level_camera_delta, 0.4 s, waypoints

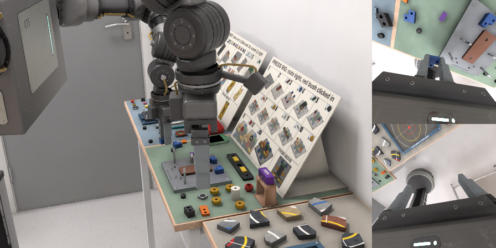R 9 356 693, 0 100 0, -2 0 -100, 110. L -92 624 1376, 0 100 0, 44 0 -90, 23. Base. Camera 699, -2 39 92, 100 5 0

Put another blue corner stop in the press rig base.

R500500500 L507495474500447500477 B500500500
